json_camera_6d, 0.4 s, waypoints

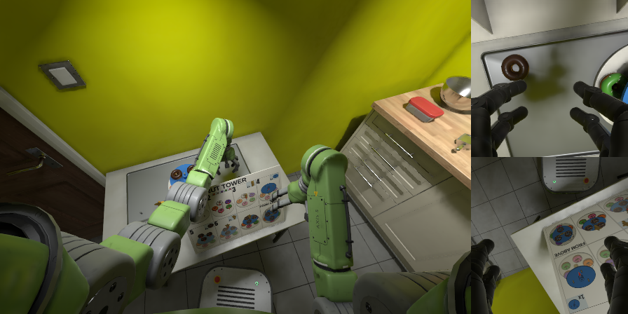R 199 164 621, 0 58 81, -100 -7 5, 126, tips 18 -74 147, 18 74 147, -18 74 147, -18 -74 147. L -46 57 896, 2 65 76, -99 14 -9, 55, tips 18 36 147, 18 -35 146, -18 -35 146, -18 35 147. Base. Camera 882, 0 -58 -81
{"right": {"position": [0.199, 0.164, 0.621], "rotation": [-0.085, 0.811, -0.579, -0.996, -0.069, 0.050], "gripper": 0.126, "thumb": [0.018, -0.074, 0.147], "index": [0.018, 0.074, 0.147], "middle": [-0.018, 0.074, 0.147], "ring": [-0.018, -0.074, 0.147]}, "left": {"position": [-0.046, 0.057, 0.896], "rotation": [0.165, 0.750, -0.641, -0.986, 0.140, -0.090], "gripper": 0.055, "thumb": [0.018, 0.036, 0.147], "index": [0.018, -0.035, 0.146], "middle": [-0.018, -0.035, 0.146], "ring": [-0.018, 0.035, 0.147]}, "base": [0.000, 0.000, 0.000]}

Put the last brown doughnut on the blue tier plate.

{"right": {"position": [0.199, 0.164, 0.621], "rotation": [-0.085, 0.810, -0.580, -0.996, -0.069, 0.049], "gripper": 0.126, "thumb": [0.018, -0.074, 0.147], "index": [0.018, 0.074, 0.147], "middle": [-0.018, 0.074, 0.147], "ring": [-0.018, -0.074, 0.147]}, "left": {"position": [0.028, 0.105, 0.940], "rotation": [0.338, 0.703, -0.625, -0.940, 0.278, -0.196], "gripper": 0.054, "thumb": [0.018, 0.035, 0.146], "index": [0.018, -0.035, 0.147], "middle": [-0.018, -0.036, 0.147], "ring": [-0.018, 0.034, 0.147]}, "base": [0.000, 0.000, 0.000]}
